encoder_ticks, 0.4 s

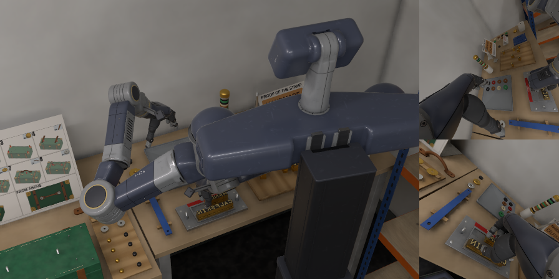R joints -26 44 -82 79 6 -88 92, 307 190 877, 1 -1 -100, 98 21 0, 11, tips 15 29 125, 15 65 126, 7 43 74, -10 41 65, -22 40 58. L joints 85 69 -71 107 95 -82 -33, 403 302 1105, 0 0 -100, -63 78 0, 96, tips 15 12 123, 21 -106 124, 4 -106 125, -13 -107 122, -28 -104 102. Torso joints 684. Base. Camera -804 438 2147, 73 -17 -66, -23 -97 0
1756,2544,1111,2943,2115,1044,3092,11,15,29,125,15,65,126,7,43,74,-10,41,65,-22,40,58,3018,2832,1237,3270,3128,1109,1674,96,15,12,123,21,-106,124,4,-106,125,-13,-107,122,-28,-104,102,684,0,0,2048

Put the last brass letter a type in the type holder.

1991,2536,1020,3061,2107,1021,2988,10,15,29,125,15,64,126,7,44,74,-10,40,66,-21,39,59,3019,2832,1237,3270,3128,1109,1673,96,15,12,123,21,-106,124,4,-106,125,-13,-107,122,-28,-104,102,685,0,0,2048
